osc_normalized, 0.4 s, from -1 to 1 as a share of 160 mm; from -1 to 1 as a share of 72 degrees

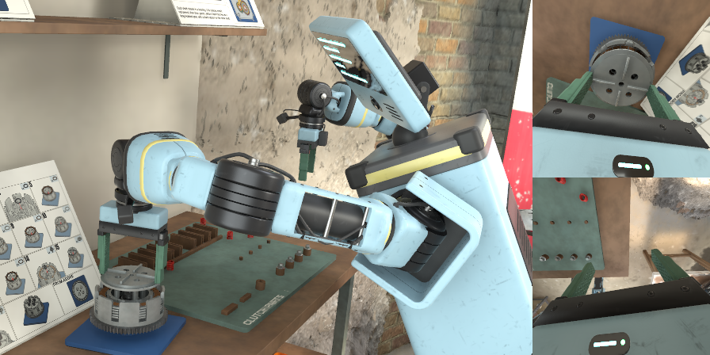R 417 -359 191, 0 0 -100, 11 -99 0, 100. L 530 343 123, 0 0 -100, 99 12 0, 95. Base. Camera -59 1377 602, 31 -92 -24, -94 -34 9

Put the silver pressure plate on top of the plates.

[0.000, 0.000, 0.000, 0.000, 0.000, 0.000, -0.82, 0.001, 0.001, -0.023, 0.000, 0.000, 0.000, -0.55, 0.000, 0.000, 0.000]
